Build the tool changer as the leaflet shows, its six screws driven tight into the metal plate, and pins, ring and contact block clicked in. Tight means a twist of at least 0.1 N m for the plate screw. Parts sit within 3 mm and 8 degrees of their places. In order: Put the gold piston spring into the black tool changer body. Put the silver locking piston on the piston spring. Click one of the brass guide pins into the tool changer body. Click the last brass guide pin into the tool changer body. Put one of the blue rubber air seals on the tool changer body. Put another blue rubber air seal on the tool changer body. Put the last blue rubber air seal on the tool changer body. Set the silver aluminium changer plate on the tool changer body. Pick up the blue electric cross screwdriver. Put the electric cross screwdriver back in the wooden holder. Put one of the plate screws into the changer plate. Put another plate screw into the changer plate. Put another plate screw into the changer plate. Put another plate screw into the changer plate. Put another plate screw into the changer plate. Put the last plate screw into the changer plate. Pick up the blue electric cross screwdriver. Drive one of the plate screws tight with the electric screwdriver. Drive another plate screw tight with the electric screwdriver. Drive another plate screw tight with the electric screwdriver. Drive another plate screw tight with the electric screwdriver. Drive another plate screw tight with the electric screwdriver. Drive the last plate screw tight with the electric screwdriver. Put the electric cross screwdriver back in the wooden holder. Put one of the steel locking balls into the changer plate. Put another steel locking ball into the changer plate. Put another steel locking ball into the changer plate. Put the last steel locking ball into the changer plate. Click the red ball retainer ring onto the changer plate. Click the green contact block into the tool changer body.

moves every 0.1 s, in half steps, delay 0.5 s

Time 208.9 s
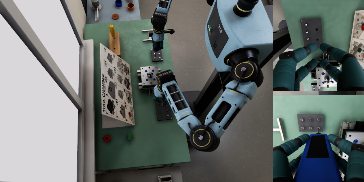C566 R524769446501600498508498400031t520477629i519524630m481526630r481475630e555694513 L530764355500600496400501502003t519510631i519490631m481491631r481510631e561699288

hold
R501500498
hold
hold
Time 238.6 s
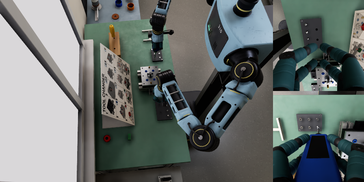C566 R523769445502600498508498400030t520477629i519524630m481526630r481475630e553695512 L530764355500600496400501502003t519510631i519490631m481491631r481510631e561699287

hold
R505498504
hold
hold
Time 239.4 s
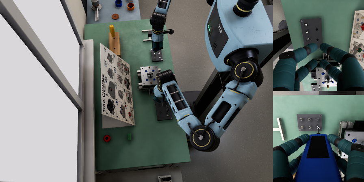C566 R523768445502600498508498400030t520477629i519524630m481526630r481475630e554695512 L530764355500600496400501502003t519510631i519490631m481491631r481510631e561699287

R503500500
hold
R503502500
hold
R501500498
R501500498
R503500500
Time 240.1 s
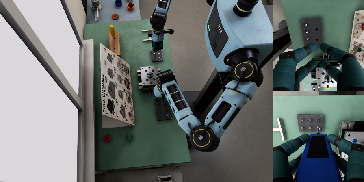C566 R524769445502600498508498400030t520477629i519524630m481526630r481475630e554695512 L530764355500600496400501502003t519510631i519490631m481491631r481510631e561699287

R503502500
hold
hold
hold
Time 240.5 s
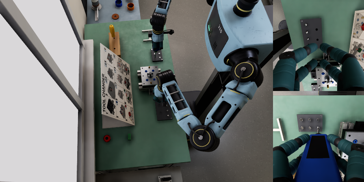C566 R524769445502600498508498400030t520477629i519524630m481526630r481475630e554695512 L530764355500600496400501502003t519510631i519490631m481491631r481510631e561699288

hold
hold
hold
R500498500
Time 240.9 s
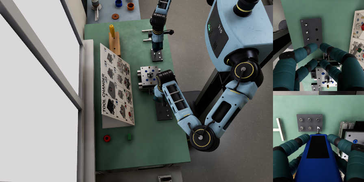C566 R524769445502600498508498400030t520477629i519524630m481526630r481475630e554695512 L530764355500600496400501502003t519510631i519490631m481491631r481510631e561699288

hold
hold
R503498500
hold
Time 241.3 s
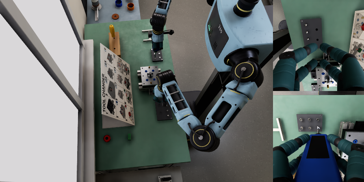C566 R524769445502600498508498400030t520477629i519524630m481526630r481475630e554695512 L530764355500600496400501502003t519510631i519490631m481491631r481510631e561699288

hold
R503500500
R503502500
hold
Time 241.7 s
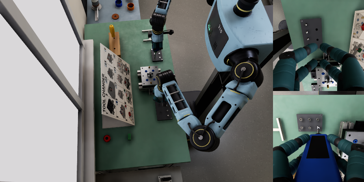C566 R523769445502600498508498400030t520477629i519524630m481526630r481475630e554695512 L530764355500600496400501502003t519510631i519490631m481491631r481510631e561699288

hold
hold
hold
hold
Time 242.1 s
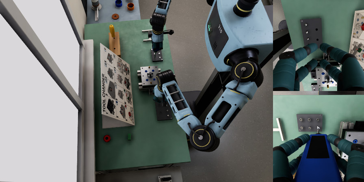C566 R523769445502600498508498400030t520477629i519524630m481526630r481475630e554695512 L530764355500600496400501502003t519510631i519490631m481491631r481510631e561699288

hold
hold
R503504500
R503502500
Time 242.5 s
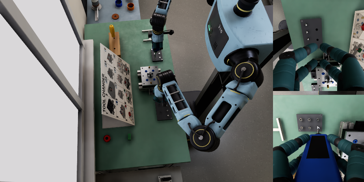C566 R523769445502600498508498400030t520477629i519524630m481526630r481475630e554695512 L530764355500600496400501502003t519510631i519490631m481491631r481510631e561699288

hold
hold
hold
hold
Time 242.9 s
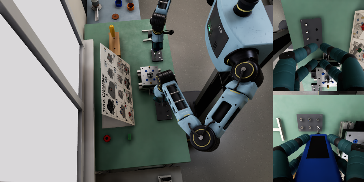C566 R523769445502600499508498400030t520477629i519524630m481526630r481475630e554695512 L530764355500600496400501502003t519510631i519490631m481491631r481510631e561699288

hold
hold
R503502500
R503500500
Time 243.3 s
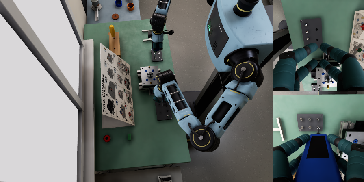C566 R523769445502600499508499400030t520477629i519524630m481526630r481474630e554695512 L530764355500600496400501502003t519510631i519490631m481491631r481510631e561699288

R501498498
hold
R500498500
hold
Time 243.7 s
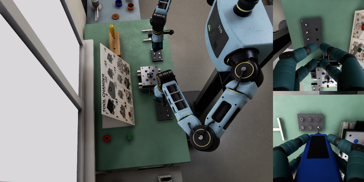C566 R523769446502600499508499400030t520477629i519523630m481526630r481474630e554695512 L530764355500600496400501502003t519510631i519490631m481491631r481510631e561699288

hold
hold
R503498500
hold
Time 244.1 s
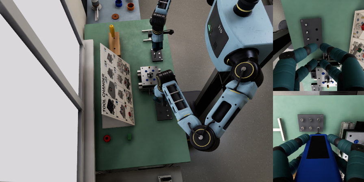C566 R523769446502600499508499400030t520477629i519523630m481526630r481474630e554695512 L530764355500600496400501502003t519510631i519490631m481491631r481510631e561699288

hold
hold
hold
hold
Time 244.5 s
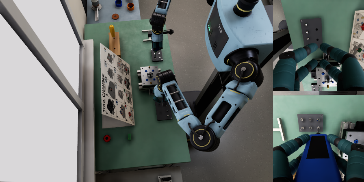C566 R523769446502600499508499400030t520477629i519523630m481526630r481474630e554695512 L530764355500600496400501502003t519510631i519490631m481491631r481510631e561699288

hold
hold
hold
hold
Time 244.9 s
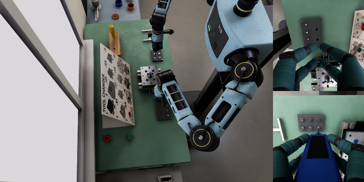C566 R523769446502600499508498400030t520477629i519523630m481526630r481474630e554695512 L530764355500600496400501502003t519510631i519490631m481491631r481510631e561699287

hold
hold
hold
hold
hold
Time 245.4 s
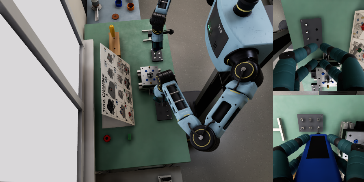C566 R523769446502600499508498400030t520477629i519523630m481526630r481474630e554695512 L530764355500600496400501502003t519510631i519490631m481491631r481510631e561699288

R503496500
hold
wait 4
R501498498
hold
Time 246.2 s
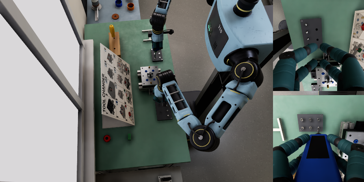C566 R523769446502600498508498400030t520477629i519523630m481526630r481474630e554695512 L530764355500600496400501502003t519510631i519490631m481491631r481510631e561699288

hold
hold
hold
hold
hold
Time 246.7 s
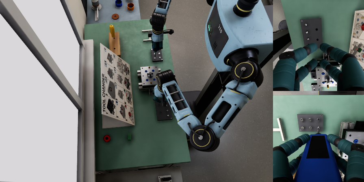C566 R523769446502600498508498400030t520477629i519523630m481526630r481474630e554695512 L530764355500600496400501502003t519510631i519490631m481491631r481510631e561699287

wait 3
R503496500
R503494500
R501492498
R501492498
R501492498
R503492500
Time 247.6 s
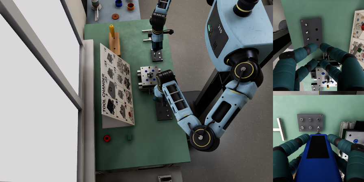C566 R523769446502600498508498400030t520477629i519523630m481526630r481474630e554695512 L530764355500600496400501502003t519510631i519490631m481491631r481510631e561699288

R503492500
R504492501499500502500
hold
R503492500
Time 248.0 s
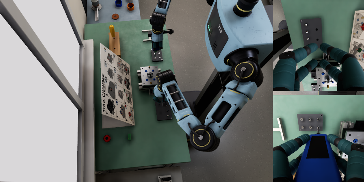C566 R523768446502600498508498400030t520477629i519523630m481526630r481474630e554695512 L530764355500600496400501502003t519510631i519490631m481491631r481510631e561699287

hold
R501492498
R503492500
R503492500
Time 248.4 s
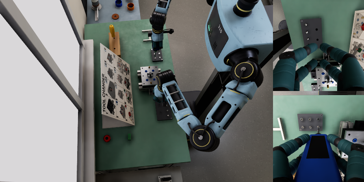C566 R523768446502600498508498400030t520477629i519523630m481526630r481474630e554694512 L530764355500600496400501502003t519510631i519490631m481491631r481510631e561699287

R503492500
R501492498
hold
R501492498
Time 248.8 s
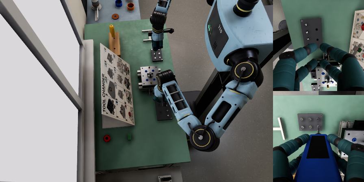C566 R523767446502600498508498400030t520477629i519523630m481526630r481474630e554694513 L530764355500600496400501502003t519510631i519490631m481491631r481510631e561699287

hold
R503492500
R503492500
R501492498
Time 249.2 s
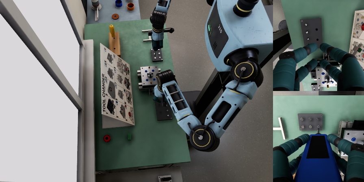C566 R523766446502600498508498400030t520477629i519523630m481526630r481474630e554694513 L530764355500600496400501502003t519510631i519490631m481491631r481510631e561699287

R501492498
hold
hold
hold
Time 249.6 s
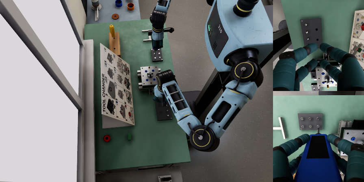C566 R523765446502600498508498400030t520477629i519523630m481526630r481474630e554693513 L530764355500600496400501502003t519510631i519490631m481491631r481510631e561699288

hold
hold
R503496500
hold
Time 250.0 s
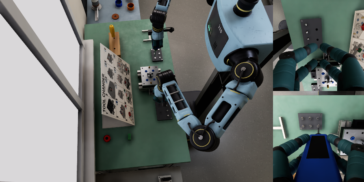C566 R523764445502600498508498400030t520477629i519523630m481526630r481474630e554693513 L530764355500600496400501502003t519510631i519490631m481491631r481510631e561699288

hold
hold
hold
hold
R503498500
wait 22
R503496500
R501492498
R500488500
R502488501
R503488500
R503488500
R501488498
R501488498
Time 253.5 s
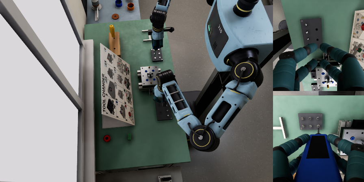C566 R523764445502600498508498400030t520477629i519523630m481526630r481474630e554693513 L530764355500600496400501502003t519510631i519490631m481491631r481510631e561699287

R504488498
R503486500
R503486500
R503486500
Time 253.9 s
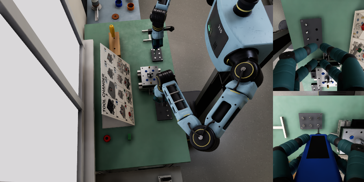C566 R523762446502600498508498400030t520477629i519523630m481526630r481474630e554692513 L530764355500600496400501502003t519510631i519490631m481491631r481510631e561699287

R503490500
R503492500
hold
hold
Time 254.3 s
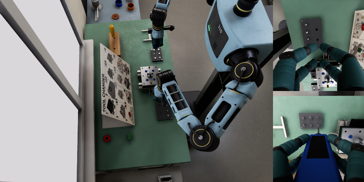C566 R523760445502600498508498400030t520477629i519523630m481526630r481474630e554692513 L530764355500600496400501502003t519510631i519490631m481491631r481510631e561699288

hold
hold
hold
hold
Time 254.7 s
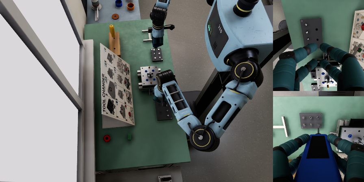C566 R523759445502600498508498400030t520477629i519523630m481526630r481474630e554691514 L530764355500600496400501502003t519510631i519490631m481491631r481510631e561699288

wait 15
R503500500
R502504501
R506510499502500501500
R507514500
R509520502
R504524501503500500500
R504524498
R502522497
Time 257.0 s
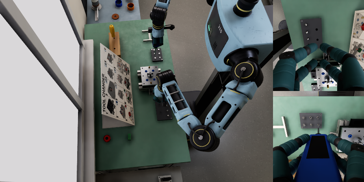C566 R523760446502600498508498400030t520477629i519523630m481526630r481474630e555692513 L530764355500600496400501502003t519510631i519490631m481491631r481510631e561699287

R502516497
R504512498
R506508499
R504504501
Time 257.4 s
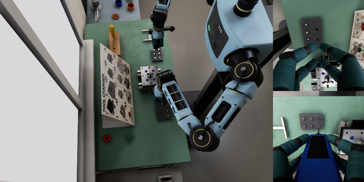C566 R524764446502600499508499400030t520477629i519523630m481526630r481474630e554694513 L530764355500600496400501502003t519510631i519490631m481491631r481510631e561699287

hold
hold
hold
hold
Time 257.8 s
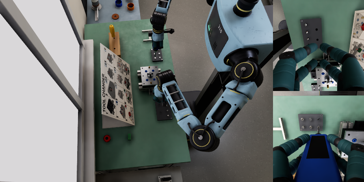C566 R524767445502600500508499400030t520477629i519523630m481526630r481474630e554695512 L530764355500600496400501502003t519510631i519490631m481491631r481510631e561699288

R503498500
hold
R501500498
R500502500
hold
R502502501
hold
R503502500
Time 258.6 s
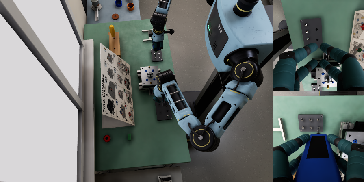C566 R524768445502600500508499400030t520477629i519523630m481526630r481474630e554695512 L530764355500600496400501502003t519510631i519490631m481491631r481510631e561699287

R503498500
hold
hold
hold
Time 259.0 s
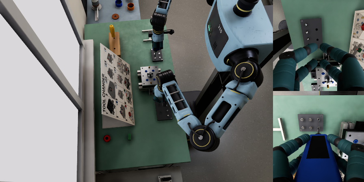C566 R524769446502600500508500400030t520477629i519523630m481526630r481474630e554695512 L530764355500600496400501502003t519510631i519490631m481491631r481510631e561699288

hold
hold
hold
hold
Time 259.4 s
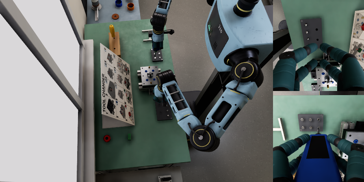C566 R524769446501600500508500400030t520477629i519523630m481526630r481474630e554695512 L530764355500600496400501502003t519510631i519490631m481491631r481510631e561699288

hold
hold
R504500498
hold
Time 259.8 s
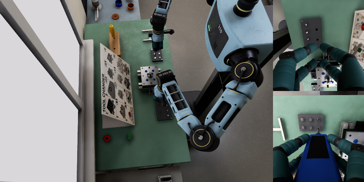C566 R524769446502600500508500400030t520477629i519523630m481526630r481474630e554695512 L530764355500600496400501502003t519510631i519490631m481491631r481510631e561699288

hold
hold
hold
hold
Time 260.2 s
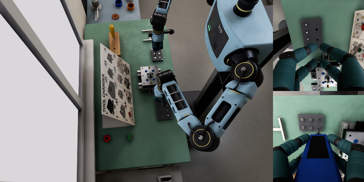C566 R524769446501600500508500400030t520477629i519523630m481526630r481474630e554695512 L530764355500600496400501502003t519510631i519490631m481491631r481510631e561699288

hold
hold
hold
hold
R504500501
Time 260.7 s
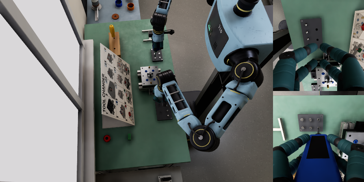C566 R524769445501600500508500400030t520477629i519523630m481526630r481474630e554695512 L530764355500600496400501502003t519510631i519490631m481491631r481510631e561699288

hold
R506498499
R506498499500500500500
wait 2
R504498498
hold
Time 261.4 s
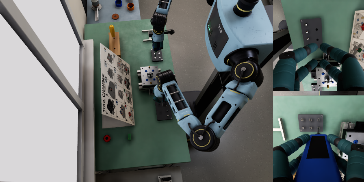C566 R524769446501600500508500400030t520477629i519523630m481526630r481474630e554695512 L530764355500600496400501502003t519510631i519490631m481491631r481510631e561699288

hold
R503498500
R503500500
hold
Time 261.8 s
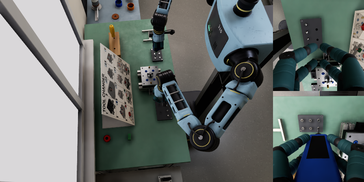C566 R524769446501600500508500400030t520477629i519523630m481526630r481474630e554695512 L530764355500600496400501502003t519510631i519490631m481491631r481510631e561699288

hold
hold
hold
R500496500
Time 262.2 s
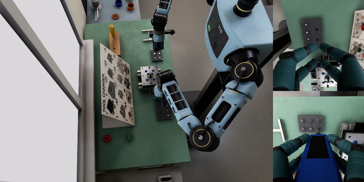C566 R525769445501600500508500400030t520477629i519523630m481526630r481474630e554695512 L530764355500600496400501502003t519510631i519490631m481491631r481510631e561699287

hold
R499492502
R500490500
R502486501
R503486500
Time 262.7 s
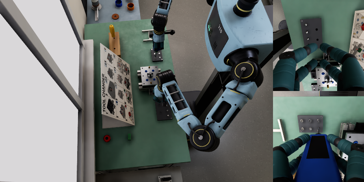C566 R525769445501600500508500400030t520477629i519523630m481526630r481474630e554696512 L530764355500600496400501502003t519510631i519490631m481491631r481510631e561699287

R503486500
R504488498
R504488498
R504488498
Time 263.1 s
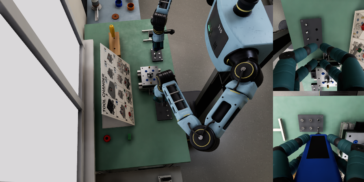C566 R524768446501600500508500400030t520477629i519523630m481526630r481474630e554695512 L530764355500600496400501502003t519510631i519490631m481491631r481510631e561699288

R501488498
R501490498
R501492498
hold
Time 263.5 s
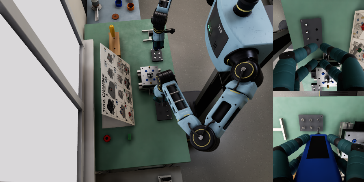C566 R524766445501600500508500400030t520477629i519523630m481526630r481474630e554694512 L530764355500600496400501502003t519510631i519490631m481491631r481510631e561699287

R503494500
hold
hold
hold
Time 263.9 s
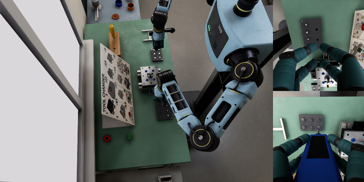C566 R524765445501600500508500400030t520477629i519523630m481526630r481474630e554694512 L530764355500600496400501502003t519510631i519490631m481491631r481510631e561699288

R500500500
R500502500
R500506500
R501510498
R503510500
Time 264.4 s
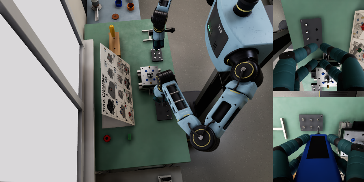C566 R524765445501600500508500400030t520477629i519523630m481526630r481474630e554694513 L530764355500600496400501502003t519510631i519490631m481491631r481510631e561699287

R504510498
R503506500
R503504500
hold
